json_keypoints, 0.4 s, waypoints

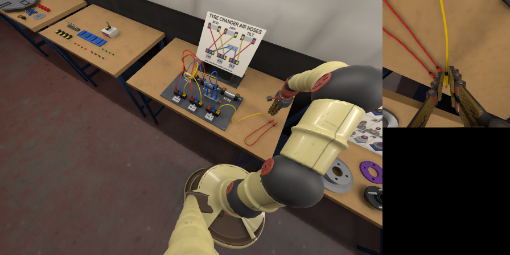R 593 -269 101, 4 -17 -98, 98 19 0, 12. Base. Camera 38 199 855, 41 8 -91, 18 -98 0
{"arm": {"points": [588.6, -248.3, 218.9, 577.3, -272.3, 100.8, 608.8, -266.1, 100.9]}, "base": [0.0, 0.0, 0.000]}

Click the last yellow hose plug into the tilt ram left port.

{"arm": {"points": [580.7, -242.8, 355.2, 606.2, -237.1, 237.6, 625.3, -237.8, 243.5]}, "base": [0.2, -0.1, 0.000]}
